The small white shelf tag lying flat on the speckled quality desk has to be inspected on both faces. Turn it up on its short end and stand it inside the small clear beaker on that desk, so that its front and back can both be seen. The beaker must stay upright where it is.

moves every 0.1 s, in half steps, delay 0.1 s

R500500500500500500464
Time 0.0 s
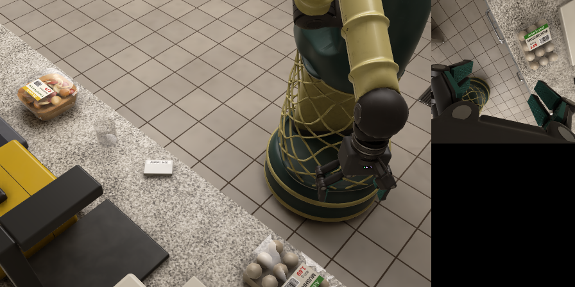C548 R574695390500600500400500496112e568600504

R490500505502504500500
R475498514506510500500
R454500527510518499500
R435502533514524499500
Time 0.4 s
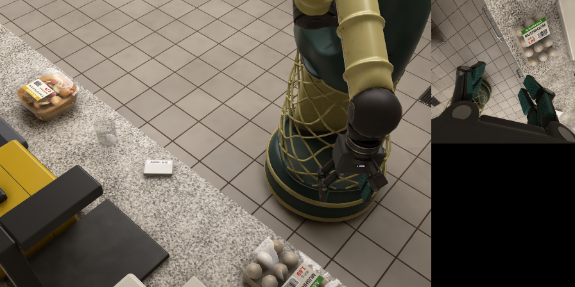C548 R568695393500600504400500503076e566600505

R421506540518530499500
R412510546522534498500
R408510545522536496500
R405508543521536493500
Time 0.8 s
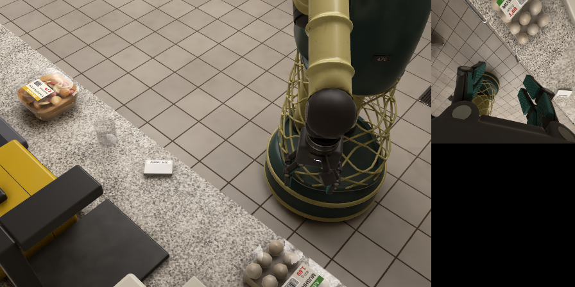C548 R550697402505598518404500528076e559601505

R405510543521536491500
R402514547521536491500
R402518547521536491500
R406518547519534489500
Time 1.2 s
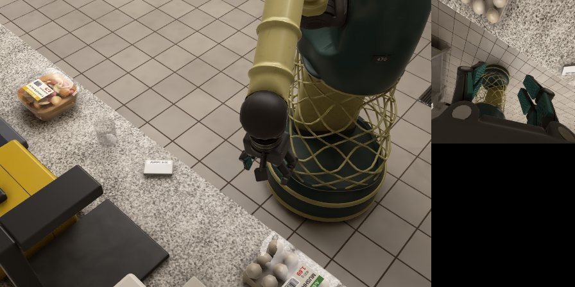C548 R528700412519594529415500553076e546605505

R412520548517534487500
R414524548517534487500
R416526546517536487500
R421528544515534485500
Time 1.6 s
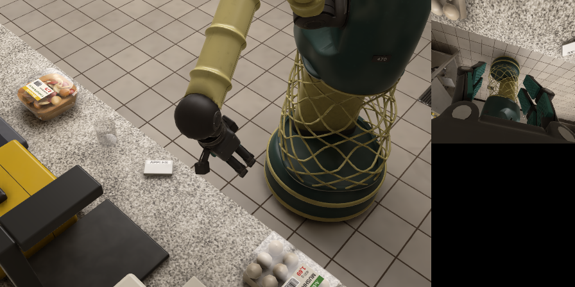C548 R509705422536587533433500574076e531611507

R420530548513534483500
R418534548511534483500
R414538550511534483500
R412540550509534483500
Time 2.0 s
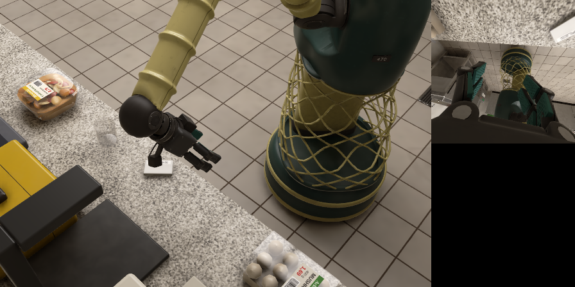C548 R491712432556578529454500589076e515618511

R414544548507534482500e415548534
R418548546507534480500
R421554544505534480500
R427556541503534480500
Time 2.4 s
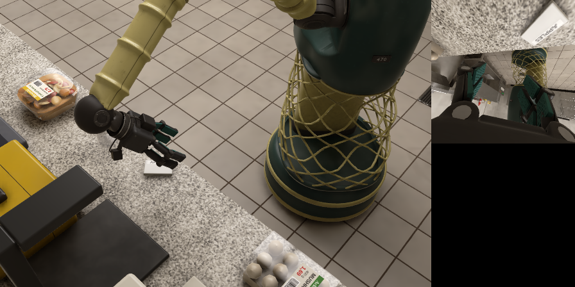C548 R472723442572567516479500598076e497630518

R437560535503532482500
R448560528501528484500
R460552519501520490500
R475540516500510496500
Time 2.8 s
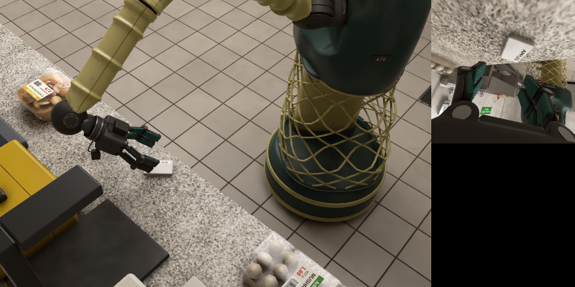C548 R459737449582558501499500600076e484641524

R491528509
R502518506
R508506505
R512496503
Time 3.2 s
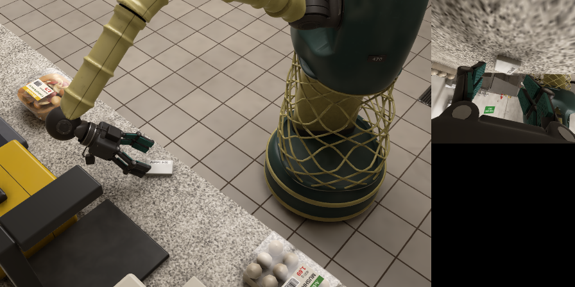C548 R455743450582557499501500600076e483642525

hold
hold
hold
R506500498500500500500
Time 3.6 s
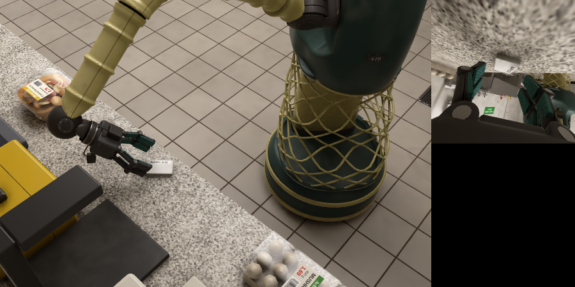C548 R457741450582558499501500600076e485639525

R504502498
R504504498
R504506498
hold
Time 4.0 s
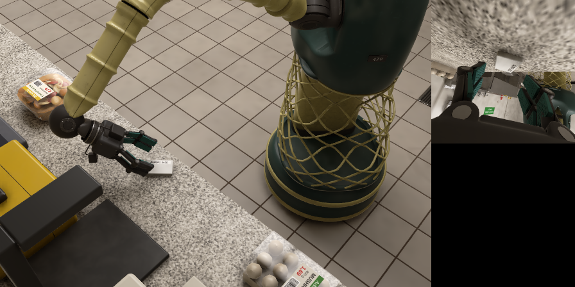C548 R458741450582558499501500600076e484641525

hold
hold
R496518500
R498528500
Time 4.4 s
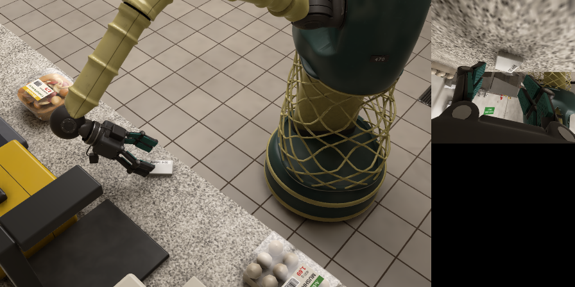C548 R458742450582558500501500600076e483643524

R498530502
R498524502
R500514502
R502506500
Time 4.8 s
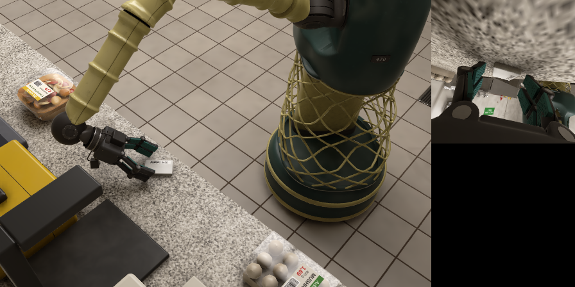C548 R458748450582557500501500600076e481647523

hold
hold
hold
R504498500500500500490
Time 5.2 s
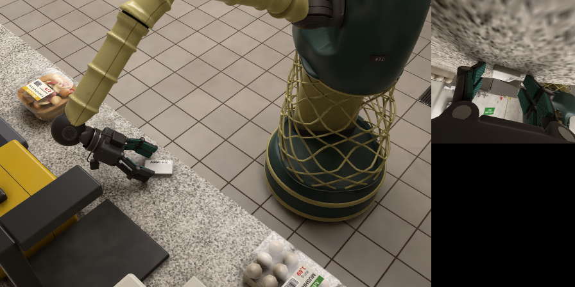C548 R458748450582557499501500600076e482646523

R504498500500500500490
R504500502500500502490
R504500500500500500490
R504502500500498500460
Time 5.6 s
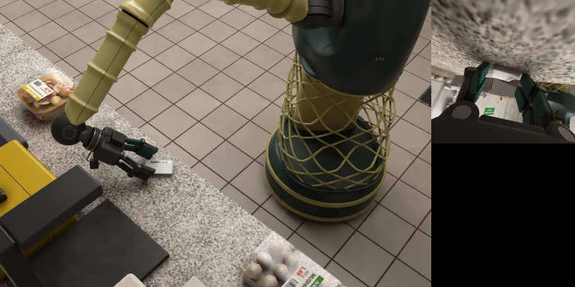C548 R458747450582557499501500600058e482646523

R504502500500498500462
R504504500500500500500
hold
hold
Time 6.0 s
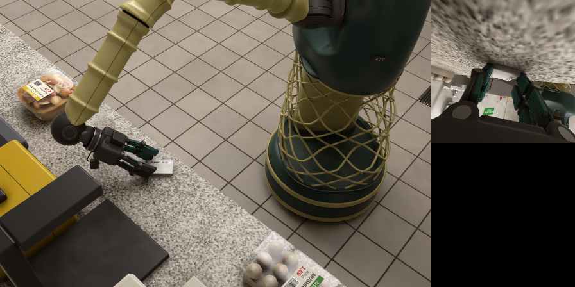C548 R458747450582557500500500600049e482646523

hold
R502488500
R500470502500500502500
R498446506499502510500
R497430510501502516500
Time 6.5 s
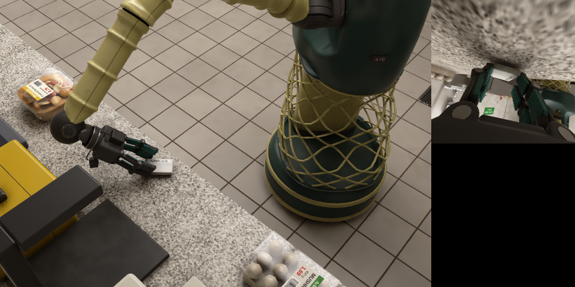C548 R457743450581558499501500600049e484641525

R499428514500502522500
R505436514502502524500
R505450510503502520500
R504466504501502514500
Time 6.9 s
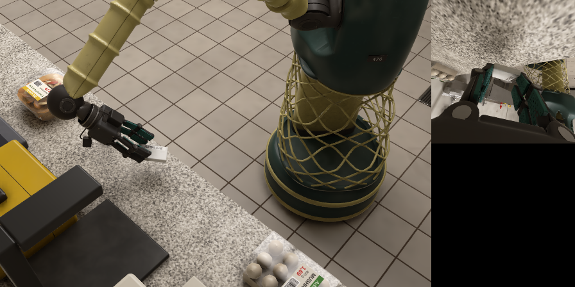C548 R455730453571570498503500600049e494625529

R502484502
hold
hold
hold
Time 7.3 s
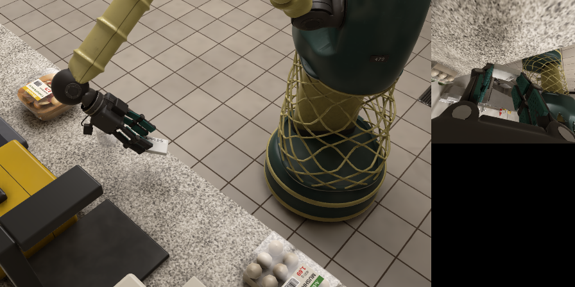C548 R457725454568574497504500600049e494625529

hold
hold
R496504500
R500498502
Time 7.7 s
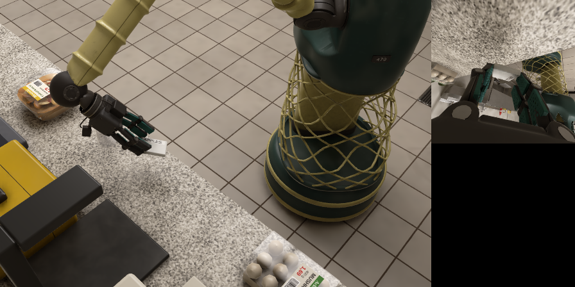C548 R455728453569573498504500600049e493627528

R502496502
R504496502500500502500
R504498502
hold
